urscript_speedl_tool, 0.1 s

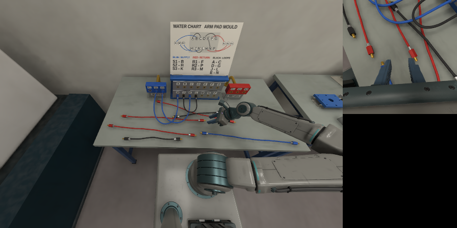R 251 627 393, -52 82 25, 43 0 90, 34. Base. Head 0 55. Camera 1538, 0 82 57, 100 0 0

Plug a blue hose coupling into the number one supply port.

speedl(in_tool([-0.077, -0.103, 0.047, 0.33, 0.00, -0.52]), a=5)
rq_move(176)
set_base([0.000, 0.000, 0.00])
set_head([0.00, 0.00])
